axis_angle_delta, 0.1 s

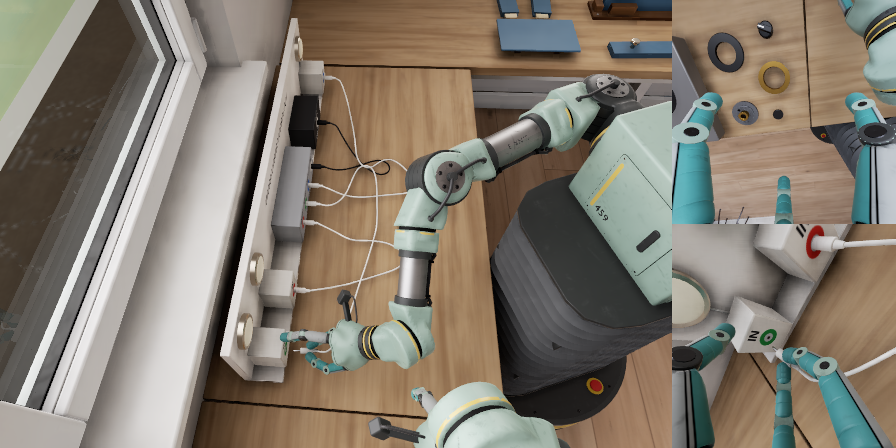R 697 -14 776, 69 -34 -64, -58 28 -77, 44, tips 0 -68 147, 6 3 147, -13 8 149. L 561 244 991, 0 0 -100, 0 -100 0, 142, tips 0 82 147, 71 -41 147, -71 -41 147. Base. Camera 684 254 1690, -11 -50 -86, -96 29 -4

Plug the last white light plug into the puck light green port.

right position: 0.0 0.0 0.0; gripper: 3.0; thumb: 0.0 0.0 0.0; index: -1.0 -0.1 -0.4; middle: 0.9 -0.2 -0.4
left position: 0.0 0.0 0.0; rotation: 0.92 0.39 -0.08 0.1
base: 0.0 0.0 0.0
